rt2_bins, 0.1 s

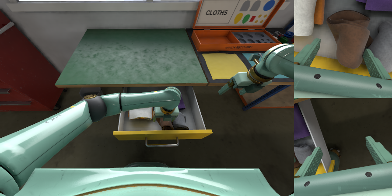R 465 -401 872, 14 0 -99, 0 -100 0, 90. L 390 -91 713, -6 2 -100, 1 -100 -2, 90. Base. Head 0 57. Camera 169 0 1280, 54 0 -84, 0 -100 0

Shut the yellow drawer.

0 128 128 128 128 128 128 46 129 128 136 127 127 128 47 128 128 128 128 128
